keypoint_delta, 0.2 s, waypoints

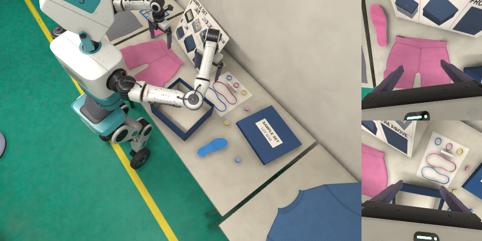R 154 1007 781, 0 100 0, 76 0 -65, 128. L -109 1055 1055, 0 100 0, 76 0 -65, 128. Base. Camera 1214, 1 90 43, 100 -1 0

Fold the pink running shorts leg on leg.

R485504518506500498496500504 L486502504495500502503499498 B500500500
